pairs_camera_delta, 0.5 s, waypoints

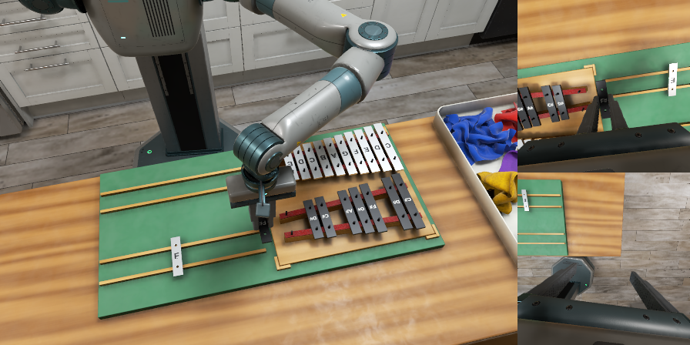R -641 -125 827, 3 57 82, -100 7 -1, 128. L 9 109 934, 3 58 82, -98 18 -9, 21. Base. Camera 1727, -3 -57 -82

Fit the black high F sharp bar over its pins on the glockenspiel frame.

R: position x=+0 y=+0 z=+0 | L: position x=+62 y=-9 z=+16 rotation rx=+0.1 ry=+0.0 rz=+0.0 grip=-21 | base forward=+0 left=+0 turn_left=+0.0
